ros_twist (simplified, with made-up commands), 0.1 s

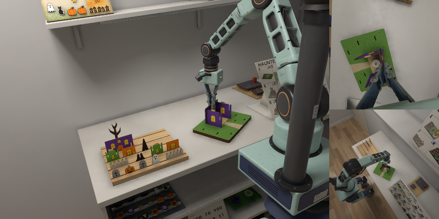R 533 -29 102, 1 -1 -100, 89 46 0, 3. Base. Camera -417 605 650, 83 -33 -44, -41 -91 -10

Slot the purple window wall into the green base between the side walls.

twist: {linear: {x: -0.004, y: -0.002, z: -0.027}, angular: {x: 0.00, y: 0.00, z: 0.00}}
gripper: {position: 0.000}
cmd_vel: {linear: {x: 0.000, y: 0.000}, angular: {z: 0.00}}
